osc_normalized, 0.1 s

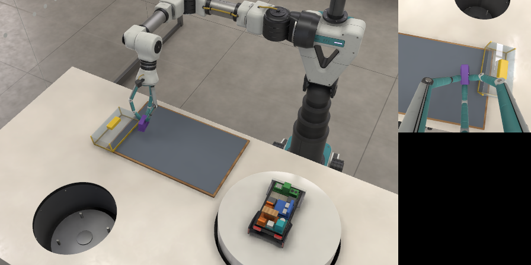R 473 -586 98, 37 0 -93, -40 -90 -16, 18, tips 0 -15 199, 14 8 199, -12 7 199. Base. Camera 1506 116 1374, -61 -28 -75, -38 92 -3

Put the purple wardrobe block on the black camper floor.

[0.045, 0.133, 0.028, -0.061, 0.035, 0.074, 0.97, 0.000, 0.000, 0.000, 0.000, 0.000, 0.000, 0.000, 0.000, 0.000, 0.000, 0.000, 0.000]
